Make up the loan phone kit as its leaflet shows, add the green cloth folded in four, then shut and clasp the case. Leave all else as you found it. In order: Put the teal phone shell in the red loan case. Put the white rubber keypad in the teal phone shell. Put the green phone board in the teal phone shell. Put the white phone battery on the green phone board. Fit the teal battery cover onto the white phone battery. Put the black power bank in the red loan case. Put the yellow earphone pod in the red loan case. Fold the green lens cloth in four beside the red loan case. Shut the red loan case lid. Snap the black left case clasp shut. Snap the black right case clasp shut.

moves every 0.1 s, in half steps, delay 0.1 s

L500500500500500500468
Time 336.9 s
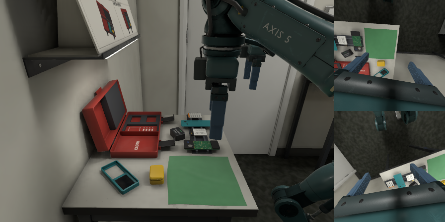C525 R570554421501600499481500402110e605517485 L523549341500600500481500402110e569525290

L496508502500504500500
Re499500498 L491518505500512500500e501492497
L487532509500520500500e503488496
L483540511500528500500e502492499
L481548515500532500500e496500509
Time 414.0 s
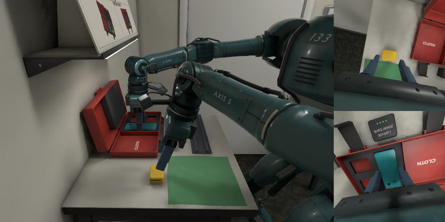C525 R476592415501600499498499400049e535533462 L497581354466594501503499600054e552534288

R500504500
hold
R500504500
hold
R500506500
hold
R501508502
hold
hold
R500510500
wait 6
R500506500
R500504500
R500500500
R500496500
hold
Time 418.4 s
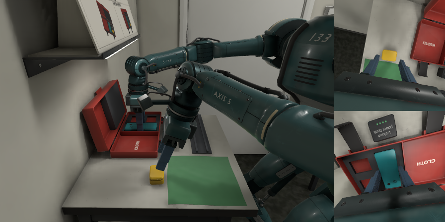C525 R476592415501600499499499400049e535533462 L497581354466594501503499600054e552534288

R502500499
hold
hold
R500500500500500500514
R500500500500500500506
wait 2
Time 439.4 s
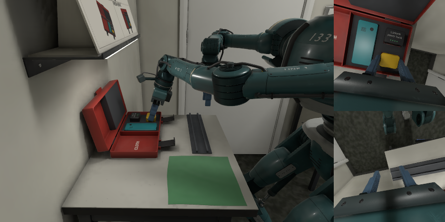C525 R540581445500600499498499400054e565527516 L485591433466594501502500600049e538537367

L501502502
L501504502
hold
L500500500500500500500
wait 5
L500500500500500500514
L500500500500500500505
hold
hold
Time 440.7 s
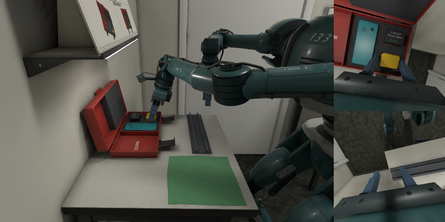C525 R540581445500600499498499400054e565527516 L485591433466594501502500600054e538537367

hold
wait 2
R500500500500500500494 L502482499
L506466494
R500500500500500500494 L511458478501500497500
R500500496500500500494 L516466457499500494500
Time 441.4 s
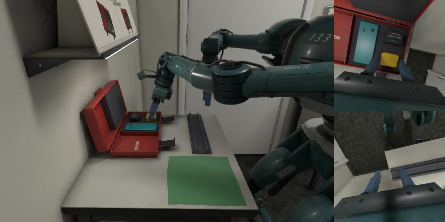C525 R540581445500600499498499400048e565527516 L486586433466594501502500600054e537535364

R499500478 L518478436500500491500
R500502457 L521492425499500489500
R496502434 L523500420501500488500
R497502418 L526502422500500487500
R499502410 L525502420500500487500
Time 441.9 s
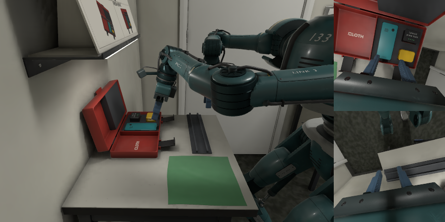C525 R539581435500600500498500400042e555528506 L491582415473596501503500600054e533536344

R501504409 L523504420498500488500
R500504407 L520502419499500489500e506502422
R499504405 L520504419501500488500
R497504406e457500412 L521502421501500488500
R498504408e464496408 L522504422500500487500
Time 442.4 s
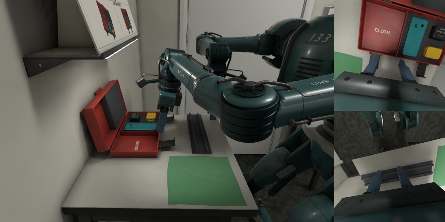C525 R539582411501600500498500400042e540529484 L496583395483599501503499600054e535538324

R498504408 L522502422498500488500
R498504408 L521502421498502488500
R498504408 L521500421499502489500
R500504407 L521502421501500488500
R500506407499502498500 L523504420501500488500
